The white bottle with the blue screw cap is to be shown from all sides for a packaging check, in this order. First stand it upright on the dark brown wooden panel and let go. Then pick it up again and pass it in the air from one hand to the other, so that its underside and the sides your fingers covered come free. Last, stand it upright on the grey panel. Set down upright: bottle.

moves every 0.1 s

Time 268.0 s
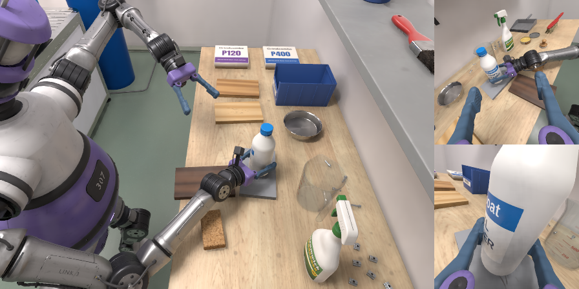C549 R545675389574519565566500425072e449675296 L495631406560549436427500432100e412601504

R499498500
hold
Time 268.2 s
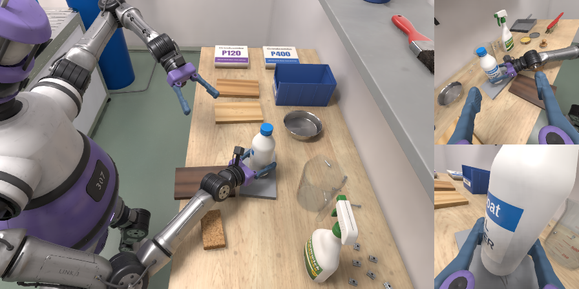C549 R545674389574519565566500425072e449675296 L495631406560549436427500432100e412601504

R500499500
hold
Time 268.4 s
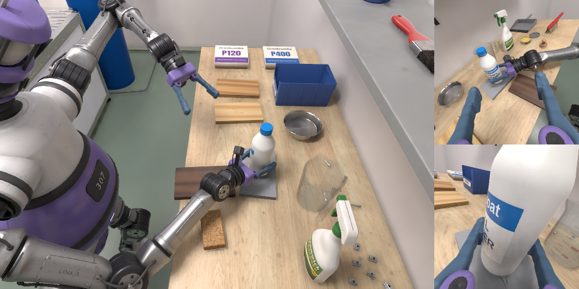C549 R545674389574519565566500425072e449675296 L495631406560549436427500432100e412601504

hold
R499500500
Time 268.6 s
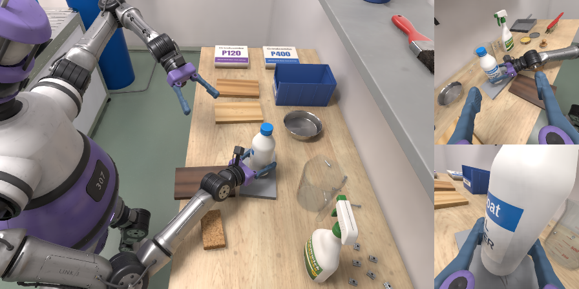C549 R545674389574519565566500425072e449675296 L495631406560549436427500432100e412601504

R499502500
R500505500
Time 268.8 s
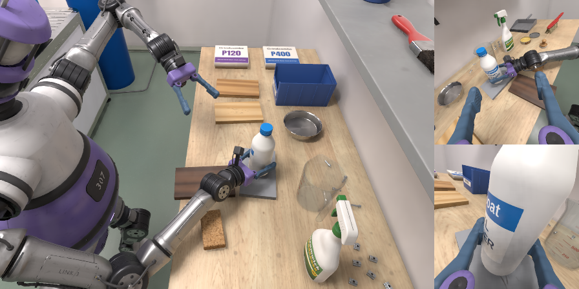C549 R545675389574519565566500425072e449675296 L495631406560549436427500432100e412601504

R500506500
R500506500e494506505
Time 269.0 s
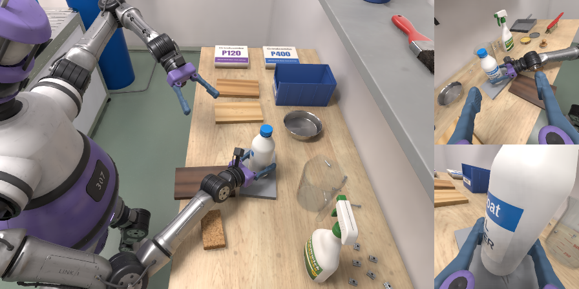C549 R545676389574519565566500425072e448676297 L495631406560549436427500432100e412601504

R500505500e494506506
R499503500e497503503
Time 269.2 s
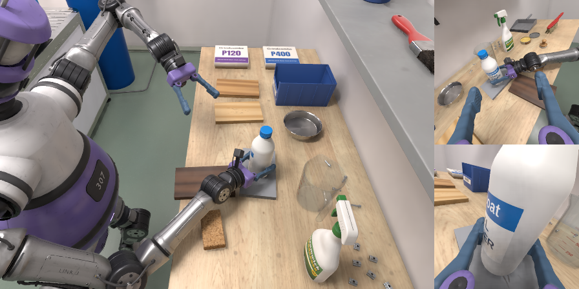C549 R545678389574519565566500425072e447677298 L495631406560549436427500432100e412601504

Re499501500
hold
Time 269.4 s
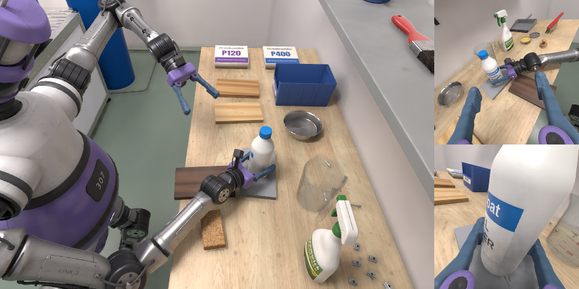C549 R545678389574519565566500425072e447677298 L495631406560549436427500432100e412601504

hold
hold
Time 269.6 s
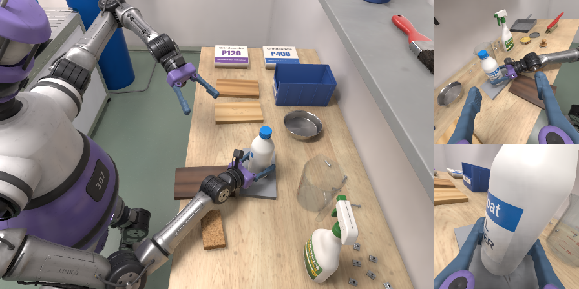C549 R545678389574519565566500425072e447677298 L495631406560549436427500432100e412601504

hold
R500501500
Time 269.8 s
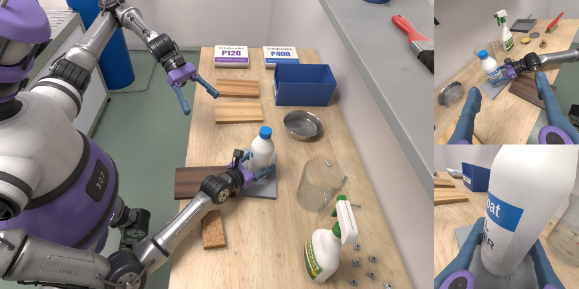C549 R545678389574519565566500425072e447677298 L495631406560549436427500432100e412601504

hold
hold
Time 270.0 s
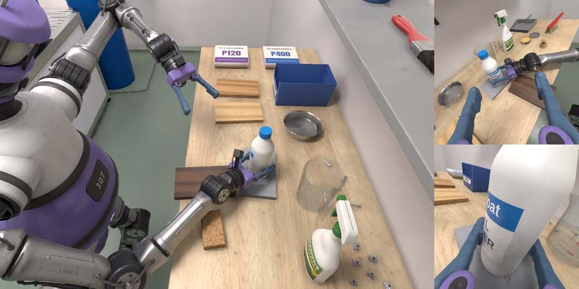C549 R545678389574519565566500425072e447677298 L495631406560549436427500432100e412601504

R500501500499500500527
hold
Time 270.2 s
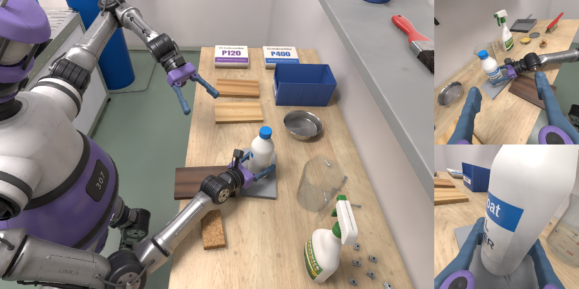C549 R545678389574519565566500425072e447677298 L495631406560549436427500432100e412601504

hold
hold
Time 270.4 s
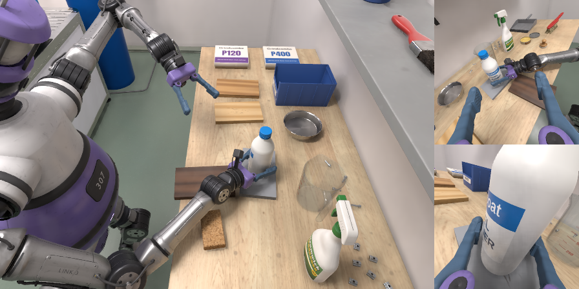C549 R545678389574519565566500425098e447677298 L495631406560549436427500432100e412601504

hold
hold
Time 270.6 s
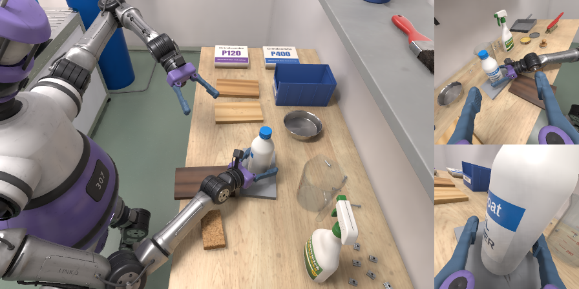C549 R545678389574519565566500425099e447677298 L495631406560549436427500432100e412601504

R500500499
R499499498
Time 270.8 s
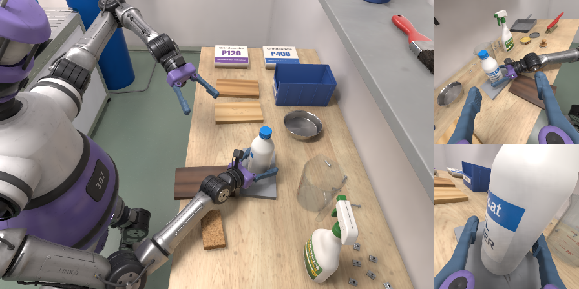C549 R545678389574519565566500425099e447677298 L495631406560549436427500432100e412601504

R496498496
R492496493
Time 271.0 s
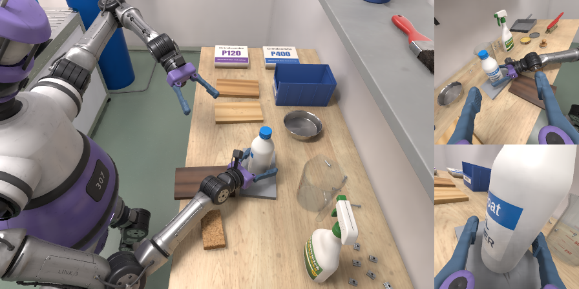C549 R544678388574519565566500425099e446678297 L495631406560549436427500432100e412601504

R488495489500501501500
R484493486
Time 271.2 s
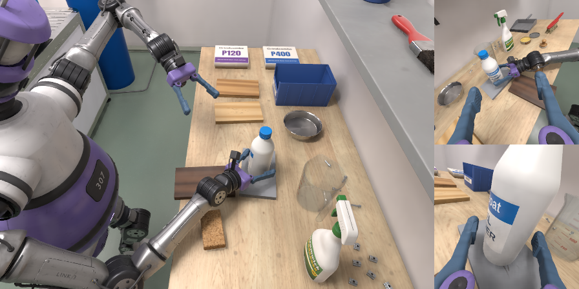C549 R541677386574520564566500424099e444680295 L495631406560549436427500432100e412601504

R482491484499500501500e493506479
R482490484
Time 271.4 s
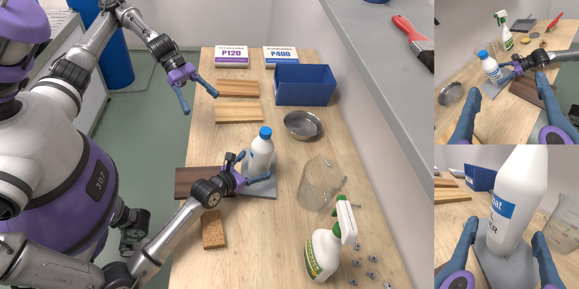C549 R537675382574521564565500424099e443681291 L495631406559549436427500432100e412601504

R482491484499500501500
R481490484498500502500
